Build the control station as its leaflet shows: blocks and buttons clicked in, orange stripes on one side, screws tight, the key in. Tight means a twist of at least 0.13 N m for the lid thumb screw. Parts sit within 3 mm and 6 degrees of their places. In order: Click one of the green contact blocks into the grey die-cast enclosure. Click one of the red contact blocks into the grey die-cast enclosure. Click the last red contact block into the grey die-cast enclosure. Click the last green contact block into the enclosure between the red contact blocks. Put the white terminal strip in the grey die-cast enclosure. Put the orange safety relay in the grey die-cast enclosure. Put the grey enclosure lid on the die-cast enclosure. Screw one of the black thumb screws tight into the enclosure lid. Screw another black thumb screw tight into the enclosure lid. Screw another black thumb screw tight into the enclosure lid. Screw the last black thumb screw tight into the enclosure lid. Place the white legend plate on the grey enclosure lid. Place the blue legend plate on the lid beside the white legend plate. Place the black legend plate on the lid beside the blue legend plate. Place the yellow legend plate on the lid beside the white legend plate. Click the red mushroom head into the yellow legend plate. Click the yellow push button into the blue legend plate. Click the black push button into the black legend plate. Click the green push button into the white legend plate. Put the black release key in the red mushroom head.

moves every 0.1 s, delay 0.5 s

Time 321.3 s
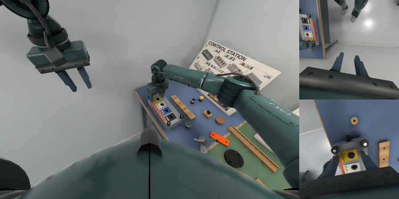C550 R513625359500600500587500549066e569559310 L448560314500600500406500465034e393486267 E500550

R513482490501498500500
R525475483501497501500
R535474476501496501500
R543477473501495501500
R550479472501494501500
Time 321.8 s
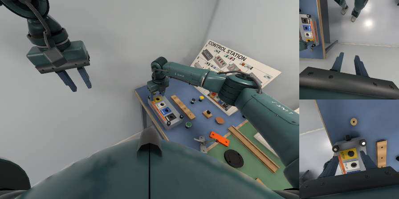C550 R513623359500600500587500549066e569558310 L448560314500600500406500465034e393486267 E500550

R556483473501493501500
R560487476501493501500
R562492480501493501500
R564497483501492502500e546487455
R565499485501491502500
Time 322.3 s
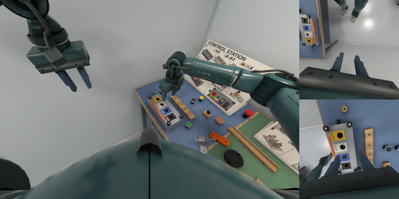C550 R530610348499600503583500556056e590554306 L448560314500600500406500465034e393486267 E500550

R566497487501492502500
R566498488502492501500
R563502488502492501500
R563504490501492502500
R563504494501492502500
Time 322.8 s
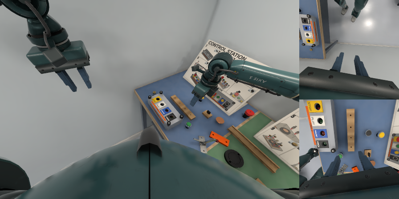C550 R563605337495600506574500567056e619548285 L448560314500600500406500465034e393486267 E500550

R563505498501492502500
R563507501501493501500
R559510504502494501500
R552513507502494501500
R545514509501495501500
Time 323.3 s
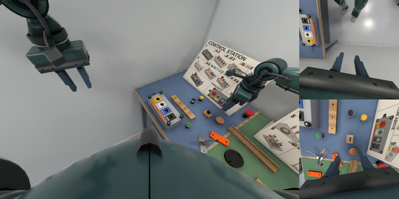C550 R598606331490599508564500577056e633542261 L448560315500600500406500465034e393486267 E500550

R539514509500496500500
R532514507500497500500
R522516506501498500500
R512516504
R505515502e498502508
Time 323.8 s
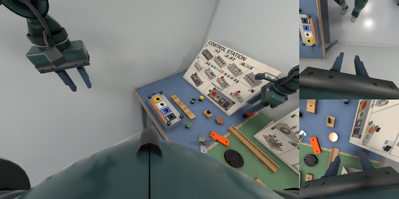C550 R629611333486599509554500584056e635541254 L448560314500600500406500465034e393486267 E500550

R501510501
R500504500
hold
hold
hold
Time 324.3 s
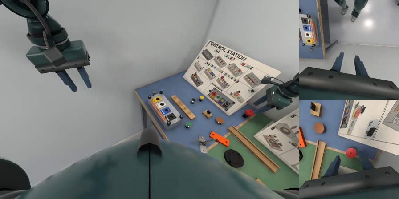C550 R642619336485598509550500586056e633545260 L448560314500600500406500465034e393486267 E500550

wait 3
R501506502500499500500
R502513503
R502518503
R503518503
R502515502
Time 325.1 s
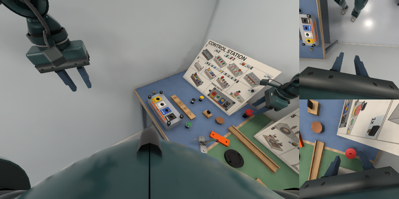C550 R642621336485599509550500586056e633545261 L448560314500600500406500465034e393486267 E500550

R501511500
R500506500
R500502500500500501500
hold
R500499500500500500500
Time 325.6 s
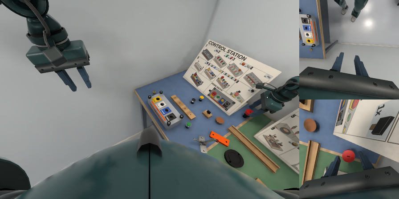C550 R643627338485599509550500587056e631548265 L448560314500600500406500465034e393486266 E500550

hold
R500500500500500500460
R500500500500500500460
R500500500500500500460
R500500500500500500460
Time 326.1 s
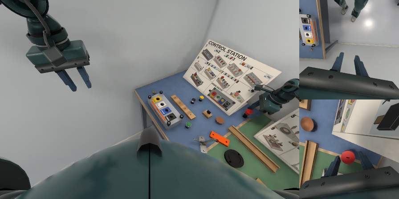C550 R643630338484598509550500587056e630549266 L448560314500600500406500465034e393486266 E500550

hold
hold
R500492501
R499483502
R498472501500498500500
